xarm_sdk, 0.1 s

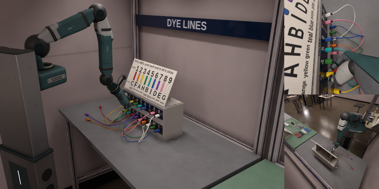R 488 -252 152, 90 0 -44, -38 -51 -77, 0, tips 5 38 122, 17 57 126, 7 45 63. Base. Camera -794 -1073 737, 81 47 -34, 50 -87 -1
arm.set_servo_cartesian([488.4, -252.1, 151.7, -119.7, -27.4, -75.4])
arm.set_gripper_position(0)
arm.move_thumb(5.5, 37.9, 121.8)
arm.move_index(16.6, 56.9, 126.2)
arm.move_middle(6.8, 45.0, 63.0)
base.move(0.0, 0.0, 0.0)

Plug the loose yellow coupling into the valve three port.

arm.set_servo_cartesian([496.8, -249.8, 153.8, -118.9, -28.1, -75.3])
arm.move_thumb(17.5, 65.9, 109.8)
arm.move_index(22.6, 22.9, 107.2)
arm.move_middle(6.8, 44.9, 63.0)
base.move(-0.1, 0.0, 0.0)
